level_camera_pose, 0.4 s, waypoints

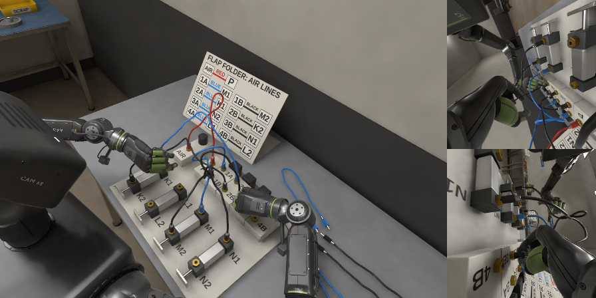R 94 758 515, -20 70 69, -97 -25 -3, 0, tips 7 37 122, 17 56 125, 6 45 62, -10 42 56, -22 42 51. L -120 637 572, 87 34 35, -37 -1 93, 11, tips 15 -28 124, 15 -66 125, 6 -43 74, -10 -40 66, -21 -39 60. Base. Camera 826, 4 71 70, 100 -6 0
R524690379480570569403475497000t500500500i500500500m500500500r500500500l500500500 L470659393587534535463499593011t500500500i500500500m500500500r500500500l500500500 B500500500

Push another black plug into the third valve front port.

R524693379479571567404474497000t512527488i506470484m500499501
